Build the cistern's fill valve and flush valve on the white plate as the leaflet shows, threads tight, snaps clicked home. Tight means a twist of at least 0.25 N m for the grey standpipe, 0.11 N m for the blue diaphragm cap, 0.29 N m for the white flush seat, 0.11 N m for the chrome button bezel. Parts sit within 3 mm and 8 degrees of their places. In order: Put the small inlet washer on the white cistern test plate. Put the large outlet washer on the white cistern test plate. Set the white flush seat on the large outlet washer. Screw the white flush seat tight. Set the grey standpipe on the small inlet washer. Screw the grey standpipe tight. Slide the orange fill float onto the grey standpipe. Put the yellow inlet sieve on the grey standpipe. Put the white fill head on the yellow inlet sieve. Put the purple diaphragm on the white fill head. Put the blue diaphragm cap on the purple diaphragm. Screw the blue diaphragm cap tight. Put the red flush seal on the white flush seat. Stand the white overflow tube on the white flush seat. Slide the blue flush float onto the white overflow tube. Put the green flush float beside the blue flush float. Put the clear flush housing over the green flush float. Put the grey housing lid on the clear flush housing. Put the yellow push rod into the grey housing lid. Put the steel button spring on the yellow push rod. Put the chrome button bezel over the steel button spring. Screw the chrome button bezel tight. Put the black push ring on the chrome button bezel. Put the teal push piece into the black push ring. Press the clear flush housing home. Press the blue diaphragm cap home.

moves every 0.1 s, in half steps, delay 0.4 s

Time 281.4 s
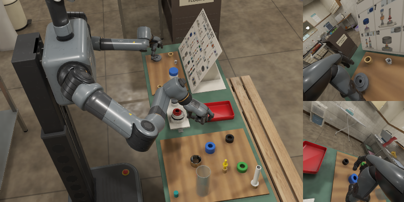C545 R537795505500600499593500462025t517518608i527575609m506544574r487540566e475727435 L484814668500600499460499408096t517513622i529394623m506393624r487459567e385761629

R563478419500512500500e498472487
R563480416500512500500
R562480415500512500500
R565480415500512500500
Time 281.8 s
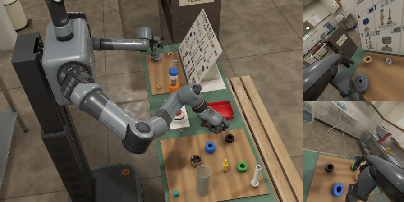C545 R551791487499600499588500453025t517518608i527575609m506544574r487540566e473722429 L484814668500600499460499408096t517513622i529394623m506393624r487459567e385761629

R566478417500512500500
R565482418500514500500
R563484419499514498500
R561486420499512498500e519494521
